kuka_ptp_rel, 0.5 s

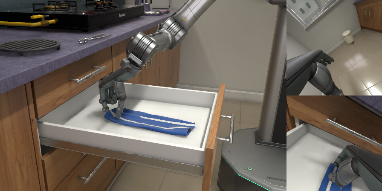R joints 7 40 88 8 -94 101, 512 -652 600, 15 8 -99, -17 -98 -10, 10, tips 18 36 148, 18 75 149, 8 52 88, -12 49 76, -26 47 70. L joints 45 19 103 16 -109 16, 729 265 913, 0 0 -100, -100 0 0, 114, tips 18 13 147, 25 -124 148, 5 -125 149, -15 -125 145, -33 -123 122. Torso joints 624. Camera 1328 -280 998, -89 -29 -35, -31 95 1

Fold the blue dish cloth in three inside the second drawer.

R: PTP_REL {A1 0.38, A2 -2.21, A3 1.11, A4 -7.47, A5 -2.10, A6 -1.03}
R: GRIP(19.7)
R: SET_thumb({thumb_x 0.0, thumb_y -7.3, thumb_z 0.0})
R: SET_index({index_x -0.8, index_y 6.9, index_z 0.3})
R: SET_ring({ring_x 0.0, ring_y -0.9, ring_z 2.6})
